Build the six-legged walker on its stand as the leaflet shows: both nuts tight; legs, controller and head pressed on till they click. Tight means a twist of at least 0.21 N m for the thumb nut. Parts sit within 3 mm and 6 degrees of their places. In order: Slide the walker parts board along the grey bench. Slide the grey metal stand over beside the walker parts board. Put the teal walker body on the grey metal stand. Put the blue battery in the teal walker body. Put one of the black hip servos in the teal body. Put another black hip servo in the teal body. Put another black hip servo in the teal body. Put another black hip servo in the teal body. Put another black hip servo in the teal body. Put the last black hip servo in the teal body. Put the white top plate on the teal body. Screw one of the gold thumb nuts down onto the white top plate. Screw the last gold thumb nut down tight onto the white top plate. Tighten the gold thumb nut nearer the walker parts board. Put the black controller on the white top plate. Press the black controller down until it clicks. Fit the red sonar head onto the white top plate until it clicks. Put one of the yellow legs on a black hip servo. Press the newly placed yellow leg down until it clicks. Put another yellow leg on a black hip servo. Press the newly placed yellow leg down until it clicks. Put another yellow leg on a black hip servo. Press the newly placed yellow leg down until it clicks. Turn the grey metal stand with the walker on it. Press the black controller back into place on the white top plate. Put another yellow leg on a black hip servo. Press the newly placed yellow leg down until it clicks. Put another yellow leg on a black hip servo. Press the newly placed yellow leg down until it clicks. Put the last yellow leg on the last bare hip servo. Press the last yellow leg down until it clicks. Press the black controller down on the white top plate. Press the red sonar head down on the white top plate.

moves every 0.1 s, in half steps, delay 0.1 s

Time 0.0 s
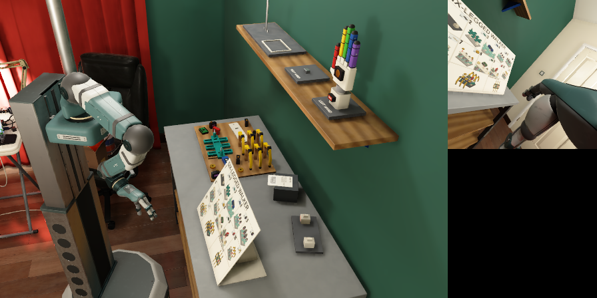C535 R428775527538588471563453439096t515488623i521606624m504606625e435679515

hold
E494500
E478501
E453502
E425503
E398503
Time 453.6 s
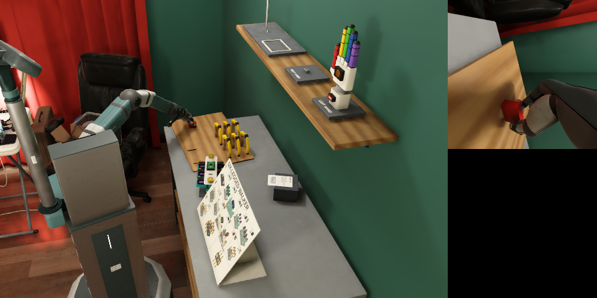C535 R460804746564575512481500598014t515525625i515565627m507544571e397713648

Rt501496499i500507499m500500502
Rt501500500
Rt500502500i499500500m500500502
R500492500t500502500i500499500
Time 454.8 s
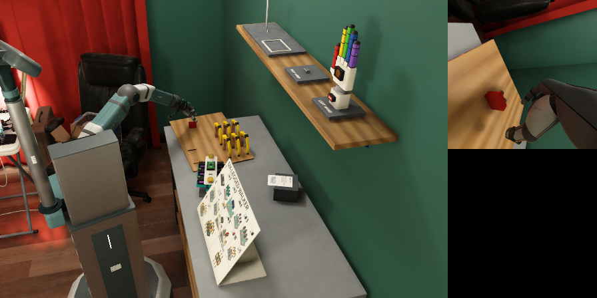C535 R464792742559580508491497600038t515511625i515583625m507544574e397705644

R542500457506526520500
R539500463506524517500
R534498468504520515500
R526498473503516511500
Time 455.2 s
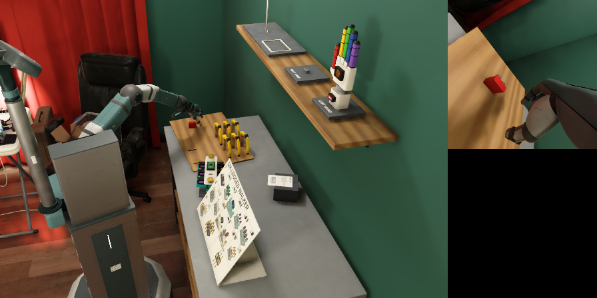C535 R472792733548588502510492599038t515511625i515583625m507544575e401704640

R521498478503512508500
R513500487501508504500
hold
hold
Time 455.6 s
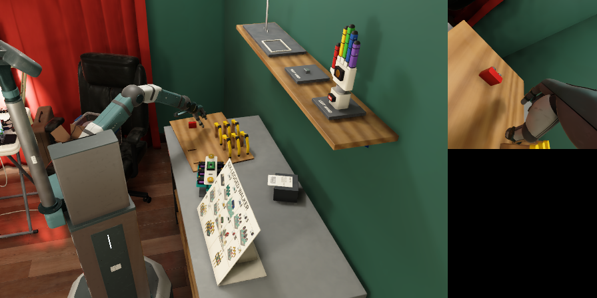C535 R476792728542591500520491598038t515511625i515583625m507544575e403703639

R501498499500500500500
hold
B503500500
B511500502
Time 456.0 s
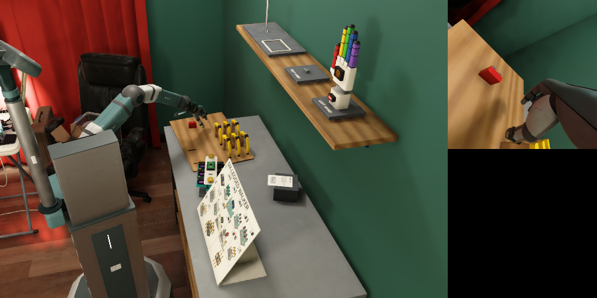C535 R476791728542591499521491597038t515511625i515583625m507544575e403703638

B522500504
B534500507
B544500509
B553501511
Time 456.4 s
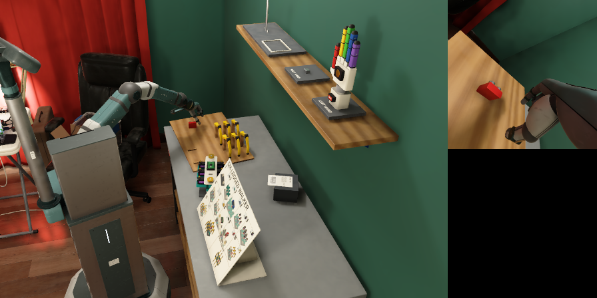C535 R469791739542591500519491598038t515511625i515583625m507544575e398703646

B559501512
B564501511
B566501511
B566501512
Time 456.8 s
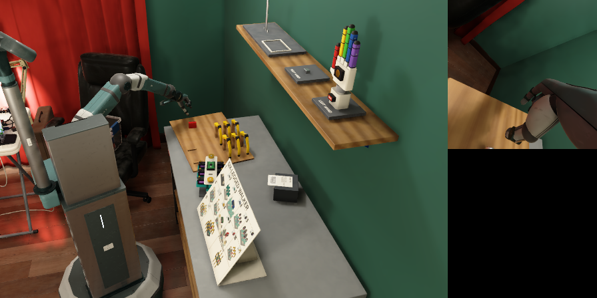C535 R449791765542591501516491598038t515511625i515583625m507544575e383703669

R500500500 B563501512
B558501511
B551500509
B543500507
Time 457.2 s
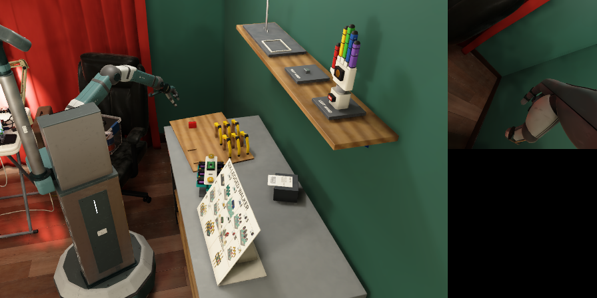C535 R429792791542591503512491599038t515511625i515583625m507544575e365703693

B533500506
B522500505
hold
hold
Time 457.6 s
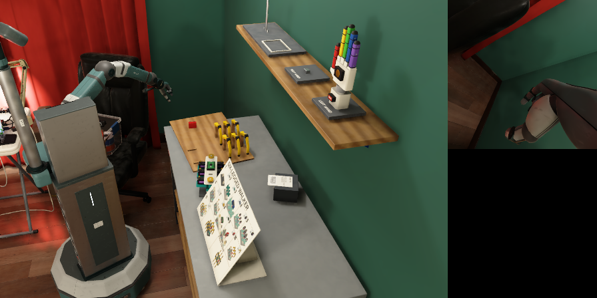C535 R419792803542591503511491599038t515511625i515583625m507544575e356703706

hold
hold
hold
hold
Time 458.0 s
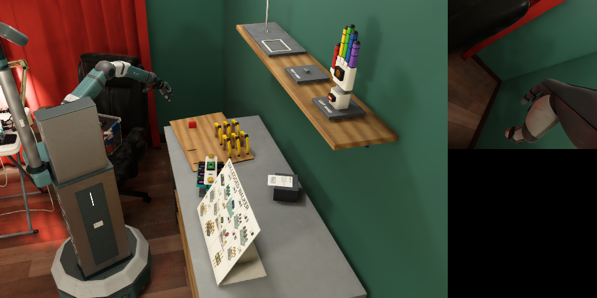C535 R419792803542591503511491599038t515511625i515583625m507544575e356703706

hold
hold
R506500492501506504500
R514500480502512509500
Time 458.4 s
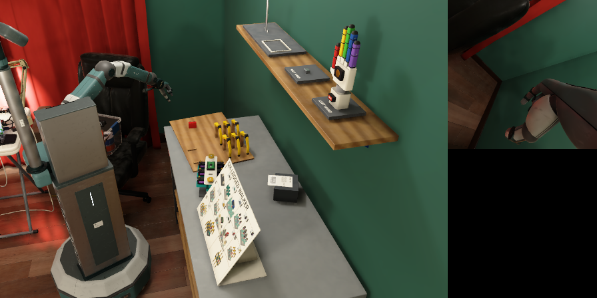C535 R419792802542591503511491599038t515511625i515583625m507544575e356703706

R521498469505516512500
R526498462504520515500
R532498457504526517500
R537500451505528519500
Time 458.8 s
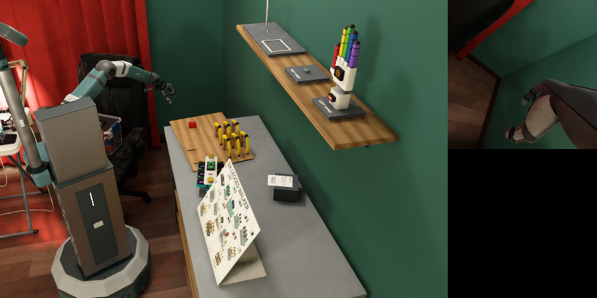C535 R424791795533594501525490596038t515511625i515583625m507544575e357702703

R537500451507530520500
R538498449507530520500
R537500448505530519500
R537500448507530518500
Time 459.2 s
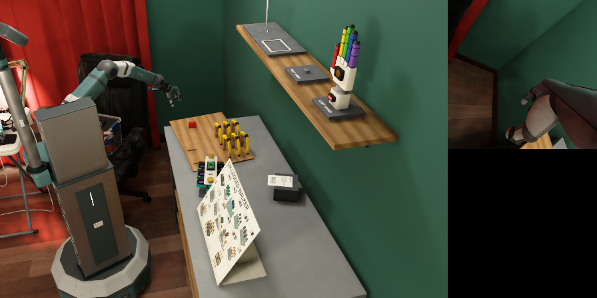C535 R431792785519598500548491587038t515511625i515583625m507544575e361699699

R538498449507530518500
R537498451507532518500
R536500449507532518500
R537500448507532518500
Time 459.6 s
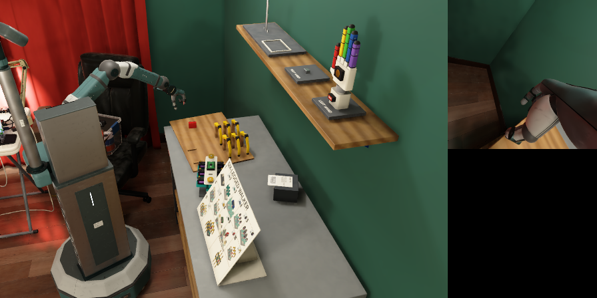C535 R438791775506600503567494574038t515511625i515583625m507544575e364698695

R537500448507530515500
R537500448507530515500
R534500448509532516500
R536500449509532516500
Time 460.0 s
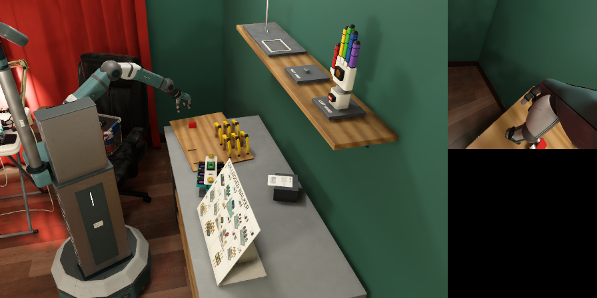C535 R445792764495600509583500556038t515511625i515583625m507544575e368697690

R537500448507532515500
R534500448507532515500
R534498448509532514500
R533500449509532514500
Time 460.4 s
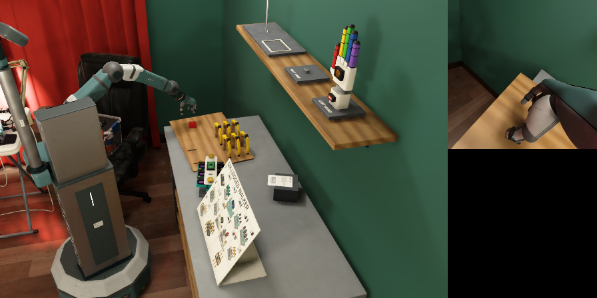C535 R452792753487598517594507534038t515511625i515583625m507544575e371696685

R529502454507528512500
R526504462505522509500
R516514476502514506500
R508524488
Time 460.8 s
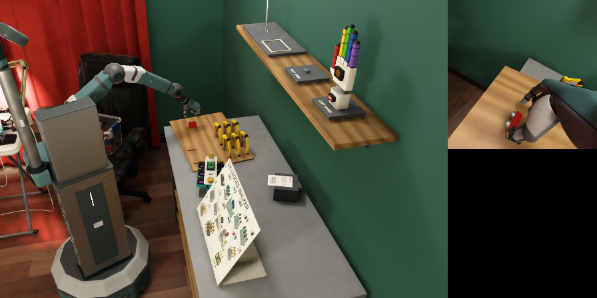C535 R458792745483595525598513516038t515511625i515583625m507544575e374696682

R505518496500502500500
R502508499
hold
R499500498
hold
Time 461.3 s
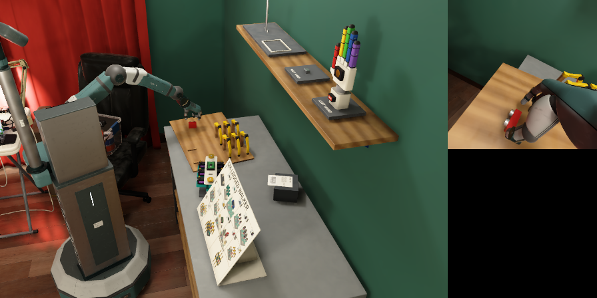C535 R459795744483595525598514515038t515511625i515583625m507544575e376698682

hold
hold
R499512498
R497524497500502500500
R499530498
